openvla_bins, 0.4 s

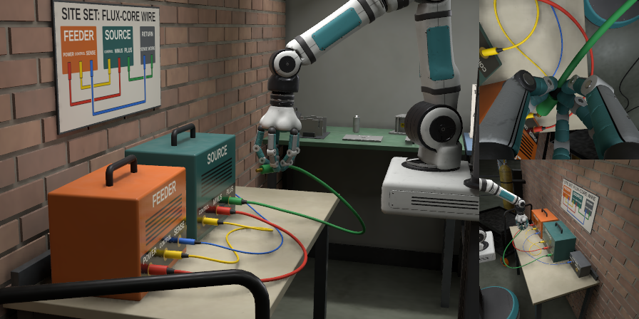R 93 16 1666, -6 99 15, 14 16 -98, 8, tips 0 -16 146, 13 0 144, 3 4 140, -3 14 145, -16 -14 142. Base. Camera 1359, 1 -98 -20

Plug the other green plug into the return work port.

141 109 203 128 187 143 36 128 128 128 128 128 128 128 128 128 128 128 128 128 128 128 128 128 128
